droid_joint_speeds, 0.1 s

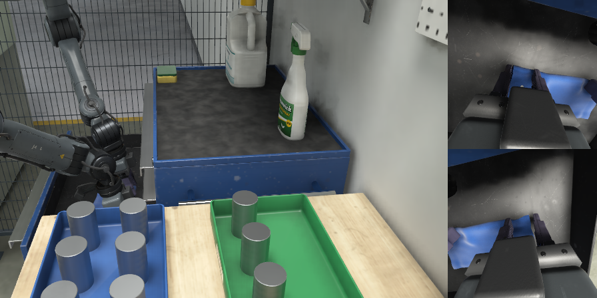R joints -12 5 -52 67 25 -43 31, 221 -41 687, 26 0 -96, 1 -100 0, 45. L joints -2 27 -70 77 10 -46 65, 221 145 687, 27 0 -96, 1 -100 0, 45. Torso joints 608. Camera 337 -972 1430, 14 87 -48, 99 -15 2

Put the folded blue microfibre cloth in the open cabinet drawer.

[-0.02, 0.04, 0.03, 0.06, -0.02, -0.02, -0.01, 0.53, -0.02, 0.06, 0.02, 0.06, -0.02, 0.00, 0.00, 0.52, 0.000]
